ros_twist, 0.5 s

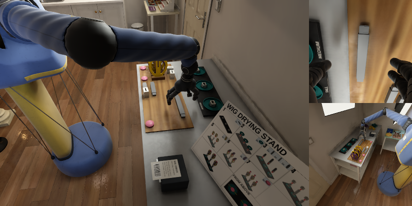R 746 -525 888, 7 23 -97, -97 26 -1, 130, tips 0 -77 177, 15 75 178, -15 75 178. Base. Camera 335 -1175 1556, 26 69 -68, 93 -37 -2

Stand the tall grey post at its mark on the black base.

twist: {linear: {x: -0.009, y: -0.010, z: -0.023}, angular: {x: 0.00, y: 0.00, z: 0.02}}
gripper: {position: 0.130}
thumb: {thumb_x: 0.000, thumb_y: 0.000, thumb_z: 0.000}
index: {index_x: 0.000, index_y: 0.000, index_z: 0.000}
middle: {middle_x: 0.000, middle_y: 0.000, middle_z: 0.000}
cmd_vel: {linear: {x: 0.000, y: 0.000}, angular: {z: 0.000}}
